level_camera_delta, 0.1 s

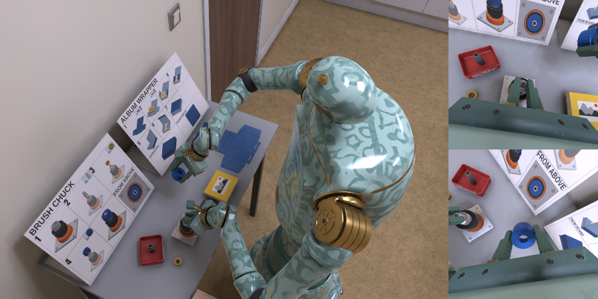R -154 1194 780, -54 83 -12, -63 -30 72, 43. L -118 1240 632, -62 71 34, 49 0 87, 13. Base. Camera 2137, 1 80 60, 100 -1 0

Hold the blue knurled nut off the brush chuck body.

R500500500500500500491 L500500500500500500487 B500500500
